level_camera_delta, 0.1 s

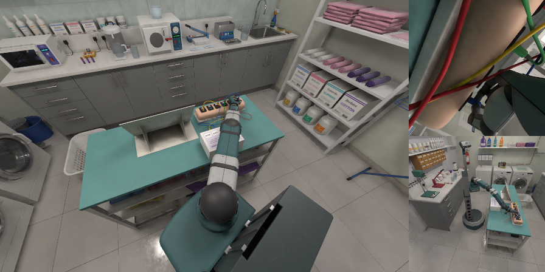R 277 711 978, 76 14 64, -62 -14 77, 0, tips 16 35 106, 19 55 108, 7 45 63. Base. Head -44 50. Camera 815, 0 77 64, 100 0 0

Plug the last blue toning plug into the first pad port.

R500506499500500500500t504514493i503487492m500500500 B500500500
